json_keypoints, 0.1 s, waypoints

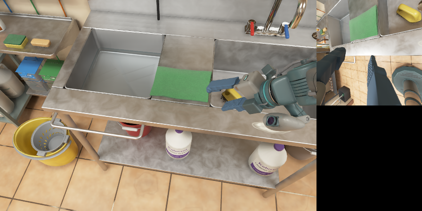R 548 130 1043, 25 51 -82, -36 -74 -57, 60. Camera 162 234 1623, 52 13 -85, 17 -98 -4
{"arm": {"points": [518.6, 68.8, 1142.1, 562.5, 159.8, 1066.0, 533.8, 100.5, 1020.6]}}

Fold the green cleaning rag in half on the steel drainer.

{"arm": {"points": [517.3, 66.3, 1143.9, 559.8, 156.9, 1066.5, 530.8, 97.1, 1021.9]}}
